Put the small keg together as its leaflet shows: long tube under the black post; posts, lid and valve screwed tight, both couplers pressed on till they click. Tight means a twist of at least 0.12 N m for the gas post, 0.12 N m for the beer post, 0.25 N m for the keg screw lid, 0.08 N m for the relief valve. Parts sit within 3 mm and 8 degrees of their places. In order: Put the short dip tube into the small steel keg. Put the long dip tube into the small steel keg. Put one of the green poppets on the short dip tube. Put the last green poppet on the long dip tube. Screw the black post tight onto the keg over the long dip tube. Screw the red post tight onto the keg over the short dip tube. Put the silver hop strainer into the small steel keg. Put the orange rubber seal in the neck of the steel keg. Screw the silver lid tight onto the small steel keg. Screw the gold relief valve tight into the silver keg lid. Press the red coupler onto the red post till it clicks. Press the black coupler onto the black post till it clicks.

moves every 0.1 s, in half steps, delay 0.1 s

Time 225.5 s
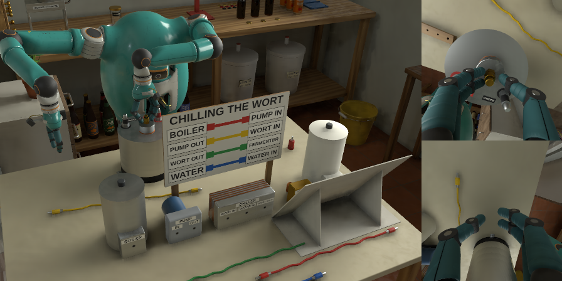C533 R367726581500600500451500587021t500480646i512519647m488518646e319652637 L443712611500600500434500425023t500521646i512481646m488480647e502659656

L503500500500396500500
L503500500500394500500e501502499
L503500500500394500500
L501502499500394500500
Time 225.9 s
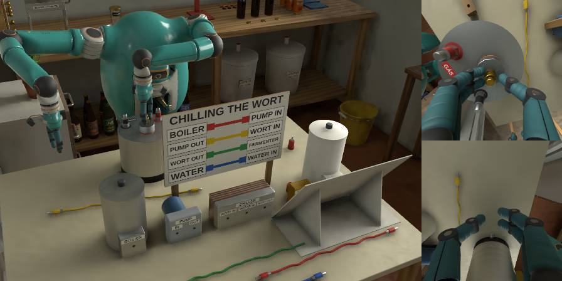C533 R367726581500600500451500587021t500480646i512519647m488518646e319652637 L443713611500600500506500400023t500521646i512481646m488480647e502658656

L500500500500394500500
L500500503500394500500
L503500503500394500500
L501500501500396500500t500495500i500504500m500504500
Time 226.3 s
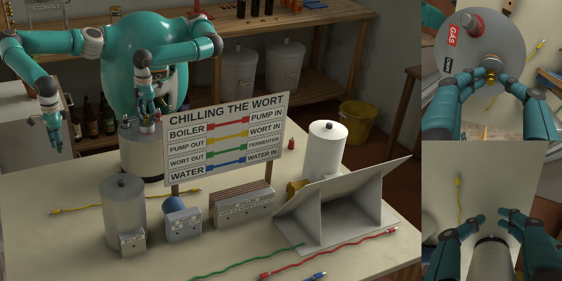C533 R367726581500600500451500587021t500480646i512519647m488518646e319652637 L443713611500600500575500434023t500521646i512481646m488480647e503657656

L501500501501396501500t500494500m500505500
L500500503501402501500i500504500m500505500
L499500501500440500500t500494500i500505500m500505500
Lt500499500m500505500
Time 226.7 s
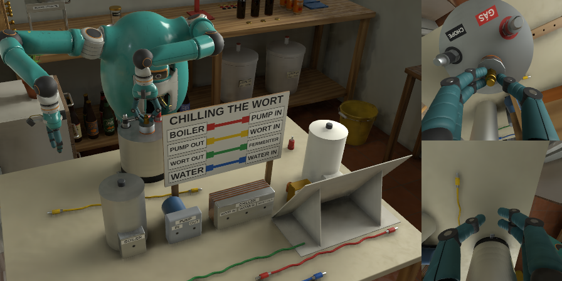C533 R367726581500600500451500587021t500480646i512519647m488518646e319652637 L444713611500600500600500503015t500516646i512484646m488484647e503656657

Li500505500m500505500
L499502501500510500500i500499500m500506500
L500502500500546500500t500493498i500502499m500502499
L501500499500584500500t500487495i500506497m500505497
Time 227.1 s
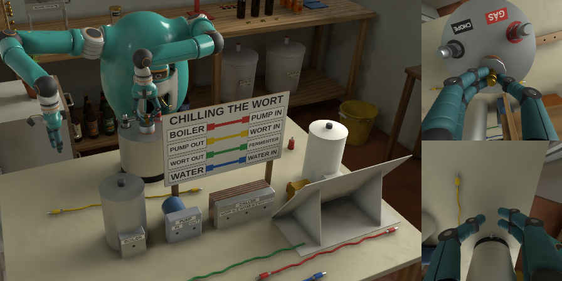C533 R367726581500600500451500587021t500480646i512519647m488518646e319652637 L443713611500600500600500510012t500517646i512487647m488488647e503655657

L501500499500602500500t500483493i500510496m500508496
L499500499500604500500t500486494m500509496
L499500499500604500500t500486494i500511496m500511496
L499500499500606500500
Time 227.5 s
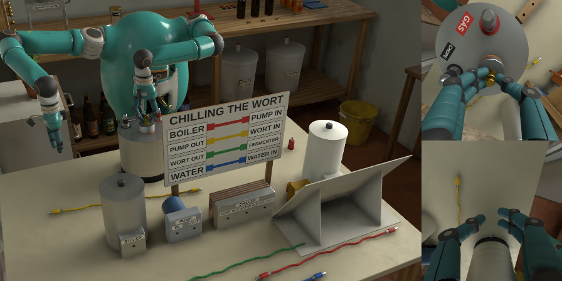C533 R367726581500600500451500587021t500480646i512519647m488518646e319652636 L444713611500600500583500445009t500513646i512487646m488488647e503657656

L499500499500606500500
L499500499500606500500
L499500499500606500500
L499500499499606499500
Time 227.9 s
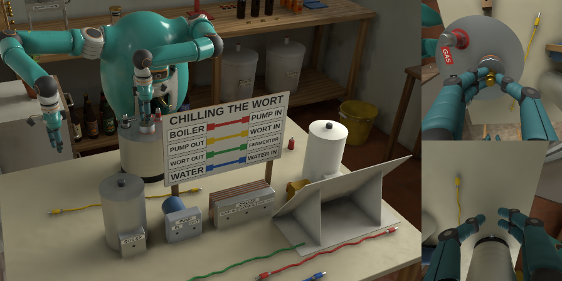C533 R367726581500600500451500587021t500480646i512519647m488518646e319652637 L443713611500600500520500402009t500513646i512487646m488489647e503658656

L499500499499606499500
L499500499500606500500
L499498499500606500500
L500498500499606501500
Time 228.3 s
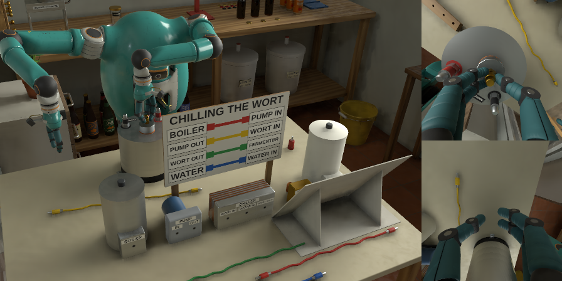C533 R367726582500600500451500587021t500480646i512519647m488518646e319652637 L443713611500600500445500416008t500513646i512487646m488488647e502659656

L500500500499604501500
L500500500500606500500
L500500500500606500500
L500500500500606500500
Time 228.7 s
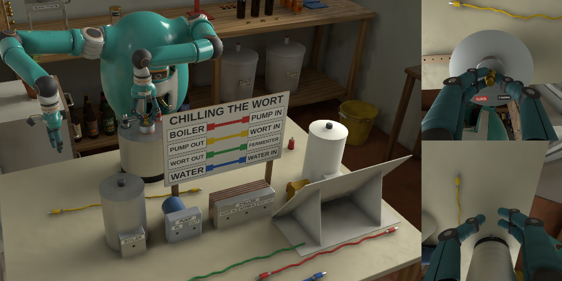C533 R367726582500600500451500587021t500480646i512519647m488518646e319652637 L443713611500600500402500479008t500513646i512487646m488488647e502660656

L500500500499606501500
L500500500499606501500
L500500500500606500500
L500500500500606500500
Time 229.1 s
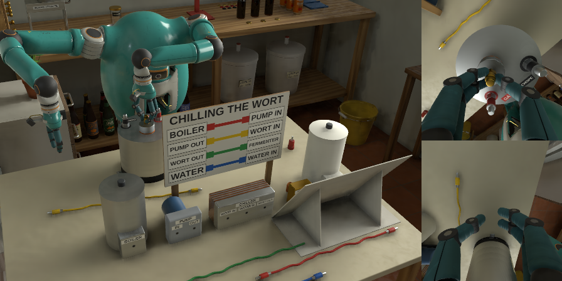C533 R367726582500600500451500587021t500480646i512519647m488518646e319652637 L443713612500600500416500554008t500513646i512487646m488488647e503661656

L500500500501606501500
L500502500501606501500
L500502500500606500500
L500500500500606500500
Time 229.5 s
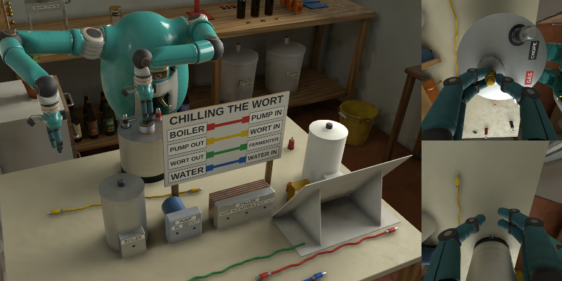C533 R367726581500600500451500587021t500480646i512519647m488518646e319652637 L443713612500600500479500598008t500513646i512487646m488489647e503661656

L501500499501606501500
L501500499501598501500
L500500500500562500500
hold
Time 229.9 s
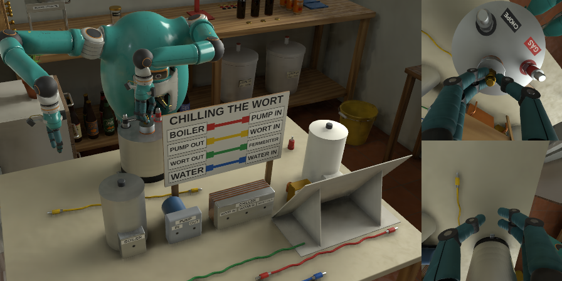C533 R367726581500600500451500587021t500480646i512519647m488518646e319652636 L444713612500600500552500585008t500513646i512487646m488489647e504662656

L499500501500504500500
hold
Lt500490496i500508497m500508496
Lt500497499i500503499m500503499
